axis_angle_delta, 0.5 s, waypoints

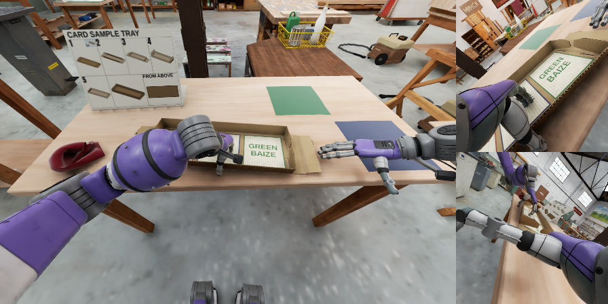R 469 -374 841, 8 24 -97, 30 92 25, 96, tips 122 2 32, 23 126 114, 4 132 118, -14 128 113. L 460 27 859, -5 1 -100, -96 27 5, 77, tips 15 1 124, 21 -91 125, 4 -90 125, -13 -95 122. Base. Camera 170 3 1274, 62 3 -78, 4 -100 0

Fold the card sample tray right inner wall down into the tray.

right position: 0.8 -0.4 -0.8; rotation: 0.00 -0.02 1.00 5.9; gripper: 9.5; thumb: 0.0 -0.1 0.0; index: 0.0 0.2 -0.1; middle: 0.0 0.0 0.0; ring: 0.0 -0.1 0.0
left position: 0.0 0.1 -0.7; rotation: 0.07 0.98 0.21 0.7; gripper: 8.5; thumb: 0.0 0.0 0.0; index: 0.1 -0.7 0.0; middle: -0.1 -1.2 0.1; ring: 0.0 0.0 0.0
base: 0.0 0.0 0.0
